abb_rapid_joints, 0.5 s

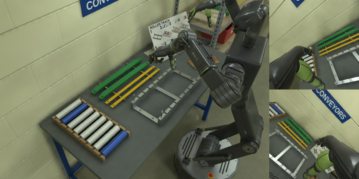R joints 136 18 -67 104 -75 112 -88, 296 -11 522, 0 0 -100, 100 0 0, 96, tips 15 -12 123, 21 106 124, 4 106 125, -13 107 122, -28 104 102. L joints 7 116 27 121 107 -73 41, 372 308 422, 1 -2 -100, -100 1 -1, 96, tips 15 12 123, 23 -106 124, 6 -106 125, -10 -40 66, -21 -39 60. Torso joints 474. Base. Camera 46 1200 1156, 34 -63 -70, -88 -48 0
T_ROB_R: MoveAbsJ [135.5,17.5,-67.0,104.4,-74.7,112.2,-88.4], vmax, fine, tool0;
T_ROB_R: g_MoveTo 96.0;
T_ROB_R: Set_thumb [14.9,-11.9,123.1];
T_ROB_R: Set_index [21.1,105.6,124.2];
T_ROB_R: Set_middle [3.9,106.2,125.3];
T_ROB_R: Set_ring [-12.6,106.7,121.6];
T_ROB_R: Set_little [-28.2,104.3,102.2];
T_ROB_L: MoveAbsJ [6.9,116.1,27.4,121.2,107.4,-72.8,41.4], vmax, fine, tool0;
T_ROB_L: g_MoveTo 96.0;
T_ROB_L: Set_thumb [15.0,12.3,123.0];
T_ROB_L: Set_index [23.2,-105.5,124.3];
T_ROB_L: Set_middle [6.0,-106.2,125.3];
T_ROB_L: Set_ring [-9.6,-40.5,66.2];
T_ROB_L: Set_little [-21.1,-38.9,60.1];
Set_torso [474.1];
Set_base [0.0,0.0,0.0];

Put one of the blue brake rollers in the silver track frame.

T_ROB_L: MoveAbsJ [5.9,102.4,25.1,105.9,105.5,-68.5,17.0], vmax, fine, tool0;
T_ROB_L: Set_thumb [15.0,12.0,123.1];
T_ROB_L: Set_index [23.3,-105.6,124.3];
T_ROB_L: Set_little [-20.9,-38.9,59.9];
